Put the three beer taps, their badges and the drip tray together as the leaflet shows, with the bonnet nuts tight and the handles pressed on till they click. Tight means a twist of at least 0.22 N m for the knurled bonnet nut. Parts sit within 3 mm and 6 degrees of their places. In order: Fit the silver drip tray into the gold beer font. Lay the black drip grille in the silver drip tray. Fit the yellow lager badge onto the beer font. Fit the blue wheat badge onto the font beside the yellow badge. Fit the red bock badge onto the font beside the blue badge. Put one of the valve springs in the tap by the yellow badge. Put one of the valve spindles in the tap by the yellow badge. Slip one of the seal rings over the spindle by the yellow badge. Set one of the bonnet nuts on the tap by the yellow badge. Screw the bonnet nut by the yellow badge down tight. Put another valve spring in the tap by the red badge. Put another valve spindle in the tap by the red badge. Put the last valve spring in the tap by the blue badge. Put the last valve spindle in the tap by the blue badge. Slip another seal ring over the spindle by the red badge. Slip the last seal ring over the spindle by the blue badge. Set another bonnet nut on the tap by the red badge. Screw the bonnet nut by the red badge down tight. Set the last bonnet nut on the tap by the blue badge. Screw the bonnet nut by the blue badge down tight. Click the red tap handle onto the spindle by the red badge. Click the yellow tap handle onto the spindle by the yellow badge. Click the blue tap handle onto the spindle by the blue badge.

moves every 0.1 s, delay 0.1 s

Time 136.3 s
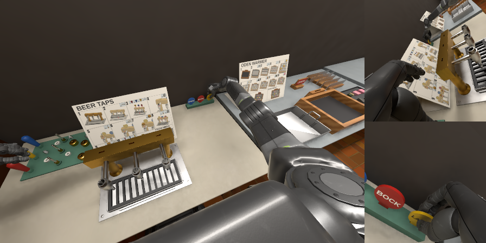C550 R555644429500599512464489593000t515537624i523553625m506553625r490540563l479539557e573583326 L382589282523596518425529441096t515512623i521394624m504394625r487393622l472396602e373549184 E480549

Rr500500497l501501498
hold
Rr500500497l500500498
hold
Rr500501497l500500498
hold
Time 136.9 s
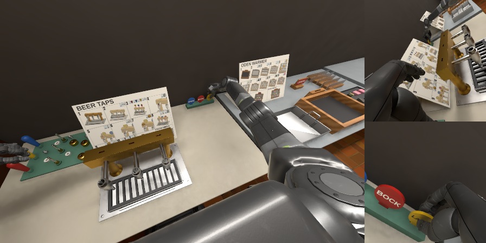C550 R555644429501599512464489593000t515538624i523553625m506553625r490540558l479540553e573583326 L382589282523596518425529441096t515512623i521394624m504394625r487393622l472396602e373549184 E480549

hold
Rt501513495r499501499l500501499
hold
hold
Rt501513496i499493498r500502499l500501499
R500497500
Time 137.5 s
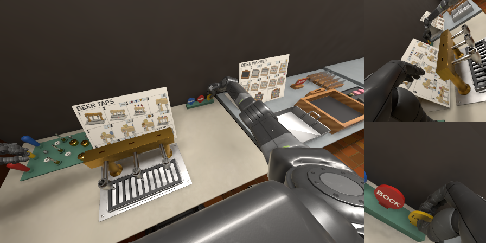C550 R555644429500599512464489593000t515538624i523553625m506553625r490542556l478541552e573583326 L382589282523596518425529441096t515512623i521394624m504394625r487393622l472396602e373549184 E480549

R501496499
R501494499
R501494499
R501493499
R501492499
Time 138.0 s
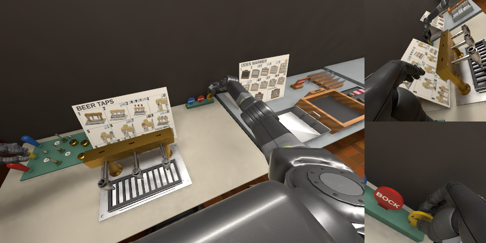C550 R555642429501599512464489593000t515537624i524553626m506553625r490543556l478542551e574583326 L382589282523596518425529441096t515512623i521394624m504394625r487393622l472396602e373549184 E480549

R502492499
R501492500
R501492500
R501493499
R501493499
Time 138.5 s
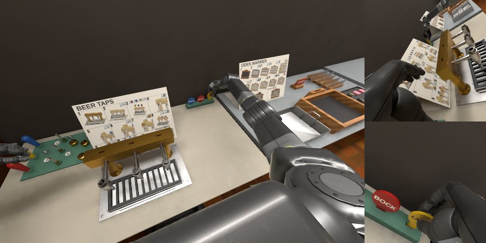C550 R555638429500599512464489593000t515537624i524553626m506553625r490543556l478542551e576583325 L382589282523596518425529441096t515512623i521394624m504394625r487393622l472396602e373549184 E480549

R501493499
R501493499
R501493498
R500493497
R501493497
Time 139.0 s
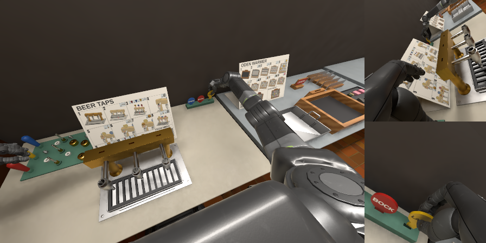C550 R555635428501599512464489593000t515537624i524553626m506553625r490543556l478542551e578582325 L382589282523596518425529441096t515512623i521394624m504394625r487393622l472396602e373549184 E480549

R501493498
R501494498
R500495498
R501496499
hold
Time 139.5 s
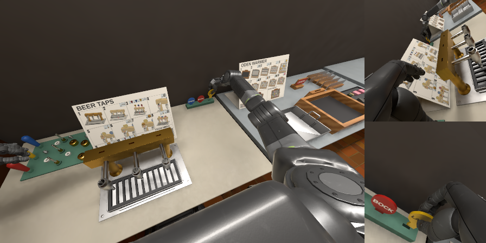C550 R555633427501599512464489593000t515537624i524553626m506553625r490543556l478542551e581582324 L382589282523596518425529441096t515512623i521394624m504394625r487393622l472396602e373549184 E480549

hold
hold
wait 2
R500493494
R500486487e521498492
R500479479
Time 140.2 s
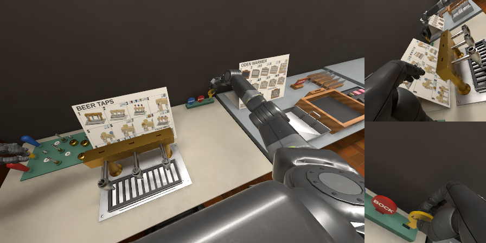C550 R555631426500599512464489593000t515537624i524553626m506553625r490543556l478542551e582582324 L382589282523596518425529441096t515512623i521394624m504394625r487393622l472396602e373549184 E480549

R499475473
R497472468499500500500
R495471465
R493471461
R491472459
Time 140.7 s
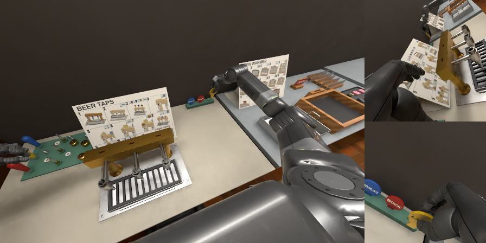C550 R553619412501599512464489593000t515537624i524553626m506553625r490543556l478542551e597581316 L382589282523596518425529441096t515512623i521394624m504394625r487393622l472396602e372549184 E480549

R489473458499500500500
R487474458
R486474458498500500500
R485474458
R483475457
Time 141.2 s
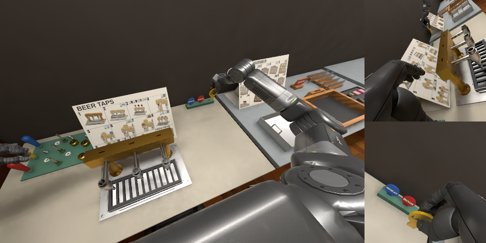C550 R547606391501599511464490593000t515537624i524553626m506553625r490543556l478542551e609576308 L382589282523596518425529441096t515512623i521394624m504394625r487393622l472396602e372549184 E480549

R481477457
R479478457498499500500
R478480458
R476482459
R474484460499500499500
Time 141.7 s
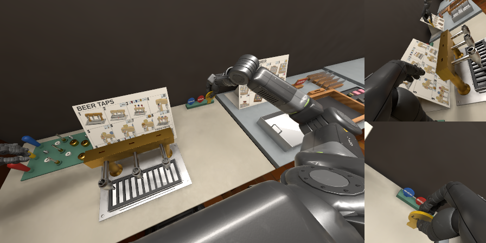C550 R537596370501600510464491593000t515537624i524553626m506553625r490543556l478542551e613573306 L382589282523596518425529441096t515512623i521394624m504394625r487393622l472396602e372549184 E480549

R473487463e487501513
R473490465498500500500
R473491467
R471492469
R468493471
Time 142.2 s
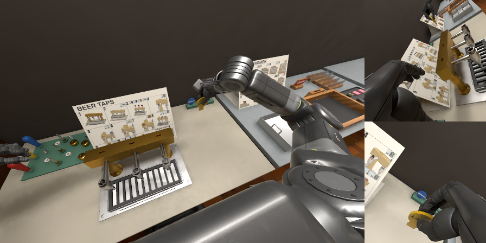C550 R523590352502600508464493593000t515537624i524553626m506553625r490543556l478542551e607574312 L382589282523596518425529441096t515512623i521394624m504394625r487393622l472396602e372549184 E480549

R464493471499500499500e459504528
R461493471e458492529
R459493472e459479529 Le500503500
R459494473499499500500e459470527
R459495473498499500500e457467525
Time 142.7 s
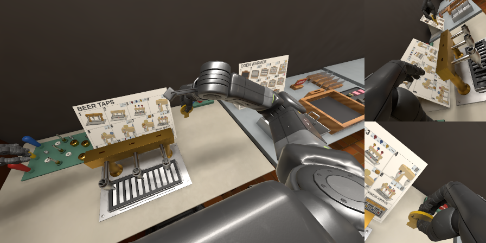C550 R505587338503600508464494593000t515538624i524553626m506553625r490543556l478542551e588572325 L382590282523596518425529441096t515512623i521394624m504394625r487393622l472396602e373549184 E480549

R458495473e454464521
R458496474e452461516
R456498475499500500500e450458512
R456500476e449457507
R456498478499500500500e449457501
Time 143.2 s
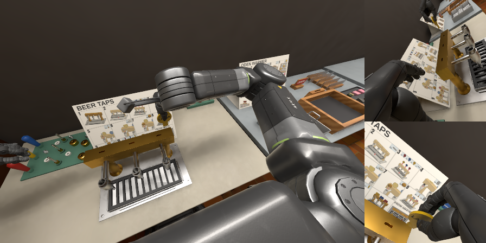C550 R483585325503600506463495593000t515538624i524553626m506553625r490543556l478542551e565553335 L382589282523596518425529441096t515512623i521394624m504394625r487393622l472396602e373549184 E480549

R455497479e449457496 Le500498501
R454498480e448461491
R455499481e450470488
R455500481 L501499500
R454501480
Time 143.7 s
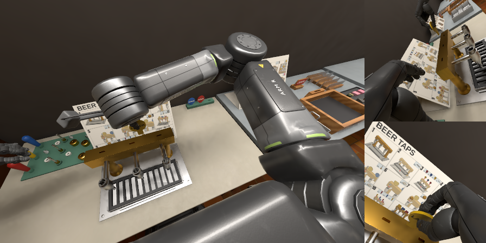C550 R461585315504600506463496593000t515538624i524553626m506553625r490543556l478542551e541534333 L382589282523596518425529441096t515512623i521394624m504394625r487393622l472396602e373549184 E480549

R452502480e449498483
R454503481
R456504482
R460505484
R466507487
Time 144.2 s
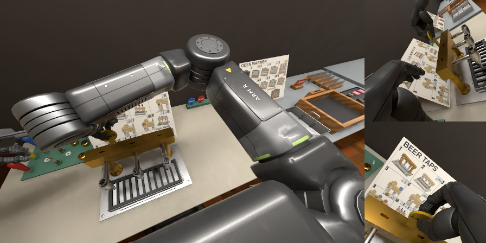C550 R437587306504600505463497593000t515538624i524553626m506553625r490543556l478542551e517534324 L382589282523596518425529441096t515512623i521394624m504394625r487393622l472396602e373550184 E480549

R473510490
R481513494
R488514497
R495509499
hold
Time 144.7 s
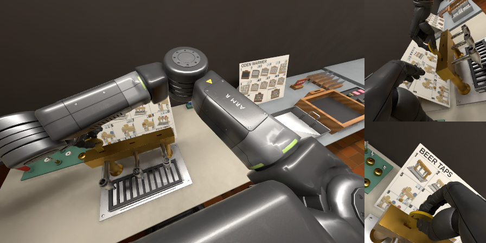C550 R426593302503600505463496593000t515538624i524552626m506553625r490543556l478542551e505538318 L382589283523596518425529441096t515512623i521394624m504394625r487393622l472396602e373550184 E480549

hold
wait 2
R501500500
R502500501
hold
hold
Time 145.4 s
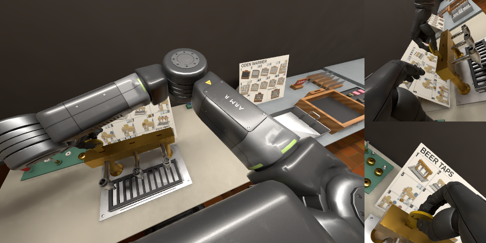C550 R426594302503600505463496593000t515538624i524552626m506553625r490543556l478542551e505539318 L382589282523596518425529441096t515512623i521394624m504394625r487393622l472396602e373550184 E480549

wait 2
R501500501
R501501501
R502502502
R502502501500501500500
R502502501
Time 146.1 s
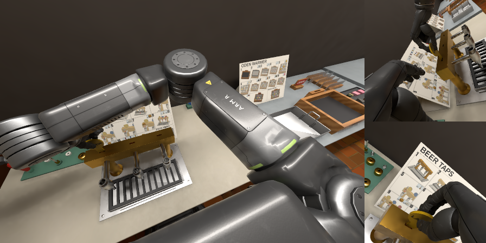C550 R426594303503600505463496593000t515538624i524552626m506553625r490543556l478542551e505539318 L382589282523596518425529441096t515512623i521394624m504394625r487393622l472396602e373550184 E480549

hold
R501501501
hold
hold
hold
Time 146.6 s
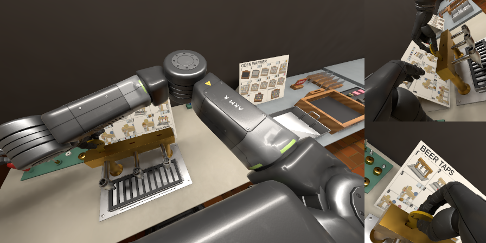C550 R426595303503600505464496593000t515538624i524552626m506553625r490543556l478542551e505540318 L382589282523596518425529441096t515512623i521394624m504394625r487393622l472396602e373550184 E480549

hold
hold
Rt502513495m499495498
R500499499
hold
R500500499
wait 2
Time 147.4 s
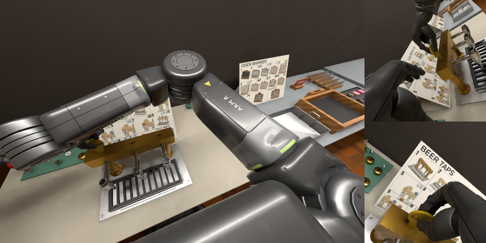C550 R426595303503600505464496593000t515538624i524553626m506553625r490543556l478542551e505540318 L382589282523596518425529441096t515512623i521394624m504394625r487393622l472396602e373550184 E480549

R501499500
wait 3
R501500500
R501501500
R502502500
R502502501
R501499500
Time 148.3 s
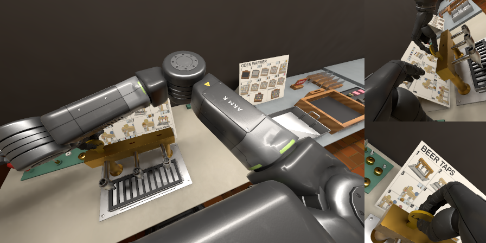C550 R426596303503600506464496593000t515538624i524553626m506553625r490543556l478542551e505540318 L382589282523596518425529441096t515512623i521394624m504394625r487393622l472396602e373550185 E480549

R501499500
hold
hold
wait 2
R502499501
hold
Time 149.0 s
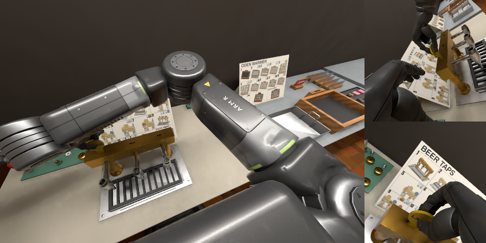C550 R426596303503600505464496593000t515538624i524553626m506553625r490543556l478542551e505540318 L382589282523596518425529441096t515512623i521394624m504394625r487393622l472396602e373550184 E480549

R502499500501501501500
hold
R502499500502501501500
hold
R501499500
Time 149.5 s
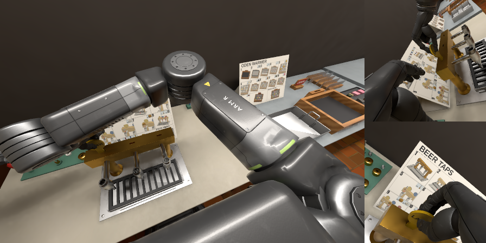C550 R426596303502600507465494594000t515538624i524553626m506553626r490543556l478542551e505540318 L382589282523596518425529441096t515512623i521394624m504394625r487393622l472396602e373550184 E480549

R501499500501500500500
hold
hold
Rt501512496m500494497
hold
hold
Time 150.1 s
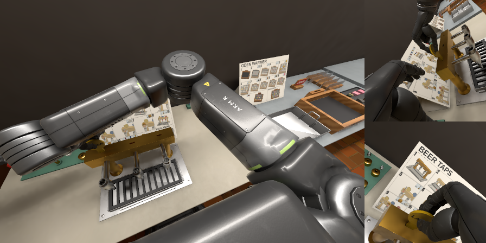C550 R426596303502600508465493593000t515538624i524553626m506553626r490543556l478542551e504539318 L382589282523596518425529441096t515512623i521394624m504394625r487393622l472396602e373550184 E480549

hold
hold
hold
R501500500
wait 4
R500499501
R500500501
R500501500
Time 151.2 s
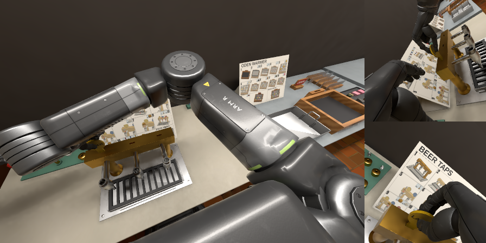C550 R426596303502600508465493593000t515538624i524553626m506553625r490543556l478542551e504540318 L382589282523596518425529441096t515512623i521394624m504394625r487393622l472396602e373550184 E480549

R501502500
hold
R501501501
R501501501
R502501500
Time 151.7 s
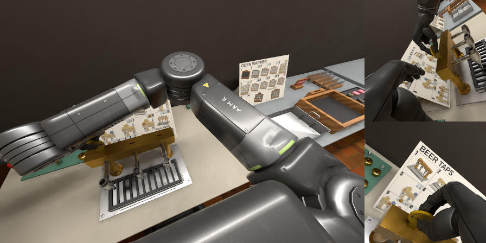C550 R426597303502600508465493593000t515538624i524553626m506553625r490543556l478542551e504540318 L382589282523596518425529441096t515512623i521394624m504394625r487393622l472396602e373550184 E480549

R502501500
hold
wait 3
R501500500
hold
R502501500
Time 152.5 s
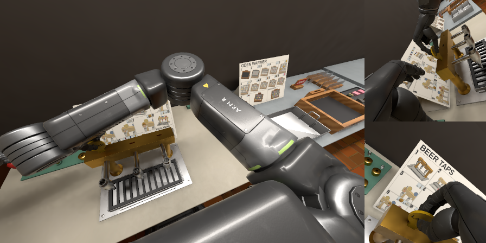C550 R426598303502600508465493593000t515538624i524553626m506553625r490543556l478542551e504541318 L382589282523596518425529441096t515512623i521394624m504394625r487393622l472396602e373550184 E480549

R502502500
R501503500
R501503500
R501502500
R501503500e499507500
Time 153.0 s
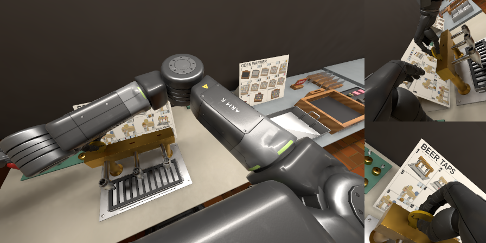C550 R426599303502600508465493593000t515538624i524553626m506553625r490543556l478542551e504541318 L382589282523596518425529441096t515512623i521394624m504394625r487393622l472396602e373550184 E480549

R501503500
R502503500e498512500
R502503500
R502504500
R501499500
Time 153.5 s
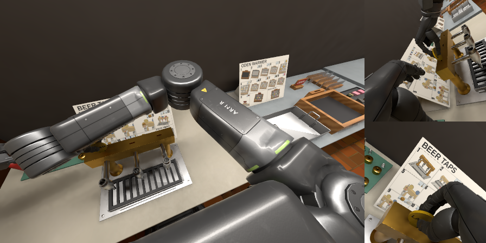C550 R426600303502600508465493593000t515538624i524553626m506553625r490543556l478542551e504545318 L382589282523596518425529441096t515512623i521394624m504394625r487393622l472396602e373550185 E480549

R502499501
L501500501
hold
hold
hold
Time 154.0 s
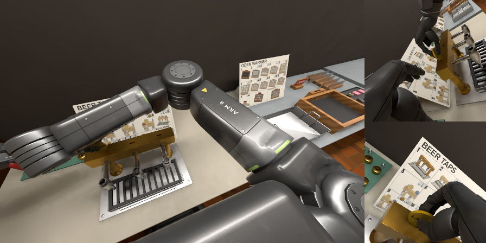C550 R426600303502600508465493593000t515538624i524553626m506553625r490543556l478542551e504545318 L382589282523596518425529441096t515512623i521394624m504394625r487393622l472396602e373550184 E480549

hold
R501501500
hold
R501502500
hold
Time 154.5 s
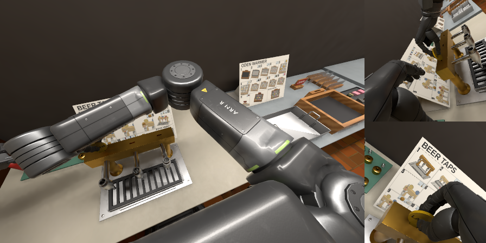C550 R426600303502600508465493593000t515538624i524553626m506553625r490543556l478542551e504545318 L382589283523596518425529441096t515512623i521394624m504394625r487393622l472396602e373550185 E480549

hold
R502502500
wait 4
R502503501t502511497i499493497m499493497
hold
hold
